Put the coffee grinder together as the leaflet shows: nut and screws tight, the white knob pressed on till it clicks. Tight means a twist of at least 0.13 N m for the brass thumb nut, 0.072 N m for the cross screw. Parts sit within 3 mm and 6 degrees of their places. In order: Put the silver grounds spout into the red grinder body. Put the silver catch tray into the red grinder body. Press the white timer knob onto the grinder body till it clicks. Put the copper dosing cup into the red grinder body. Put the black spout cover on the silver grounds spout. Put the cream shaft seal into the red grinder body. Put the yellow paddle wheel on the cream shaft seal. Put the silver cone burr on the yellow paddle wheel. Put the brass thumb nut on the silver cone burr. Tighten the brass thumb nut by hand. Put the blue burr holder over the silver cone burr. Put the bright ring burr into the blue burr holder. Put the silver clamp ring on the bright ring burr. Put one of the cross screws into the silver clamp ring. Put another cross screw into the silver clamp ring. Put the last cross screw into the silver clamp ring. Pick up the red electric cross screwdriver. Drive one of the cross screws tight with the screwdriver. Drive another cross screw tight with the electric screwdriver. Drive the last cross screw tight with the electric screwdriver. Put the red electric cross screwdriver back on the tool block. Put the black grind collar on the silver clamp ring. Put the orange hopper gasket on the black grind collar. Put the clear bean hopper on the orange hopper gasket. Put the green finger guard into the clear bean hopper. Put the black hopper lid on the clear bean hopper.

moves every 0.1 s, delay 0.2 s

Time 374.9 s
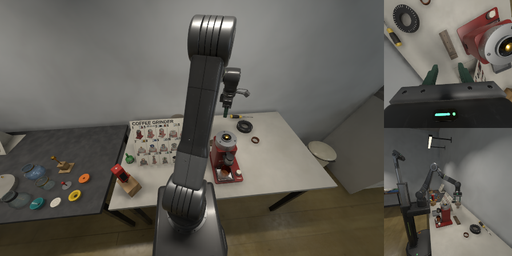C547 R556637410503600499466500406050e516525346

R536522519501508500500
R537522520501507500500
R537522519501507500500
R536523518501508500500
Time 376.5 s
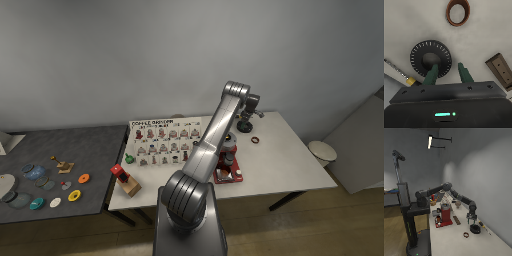C547 R601691434500600499442500418050e548582376

R501505500
hold
hold
hold
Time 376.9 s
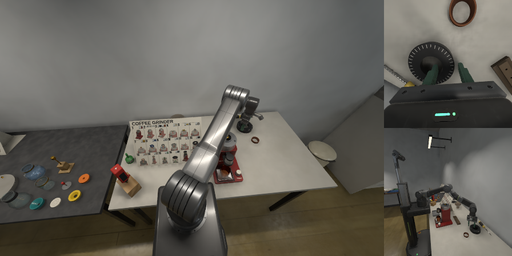C547 R602694435500600500442500418050e548586377

hold
hold
R499498498
R498498498
R498498498
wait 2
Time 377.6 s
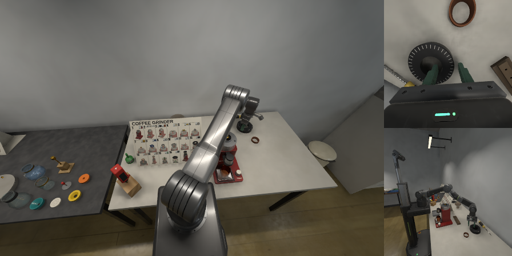C547 R601694434500600500442500418050e548585377

R499502499
R499506499500500500495
R499507499
R499505499501500500489
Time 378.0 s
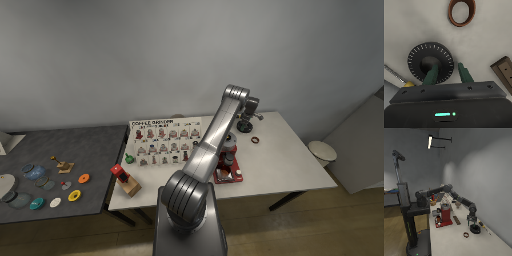C547 R601694434500600500442500418050e548586377

R499502499
R499500499
hold
R499500499500500500495
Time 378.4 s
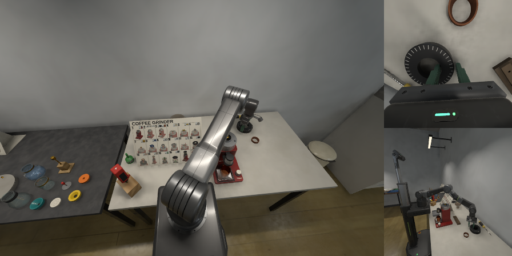C547 R601697434500600500442500418039e549587377

hold
R499499499500500500496
hold
R499498499500500500490
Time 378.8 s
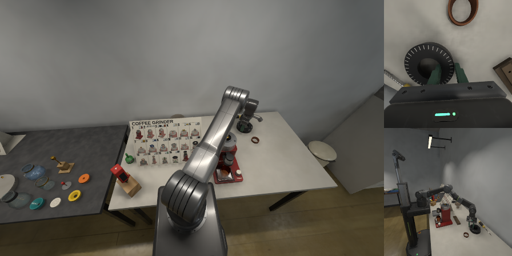C547 R601697434500600500442500418032e549587377

R499498499500500500490
R500498500500500500490
hold
R499499499
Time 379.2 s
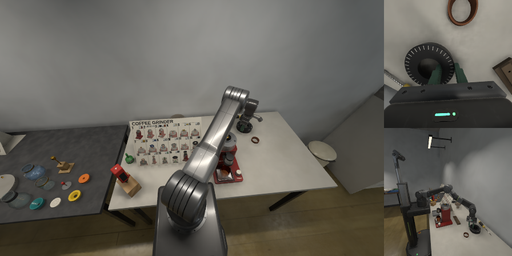C547 R601697434500600500442500418032e549587377

hold
hold
hold
hold
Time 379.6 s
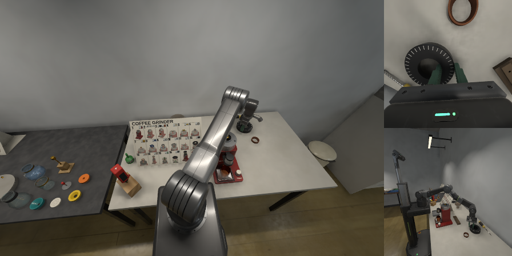C547 R601697434500600500442500418032e549587377

R500497499
R500494499
R500490500
R499488500
R499484499
R499482499
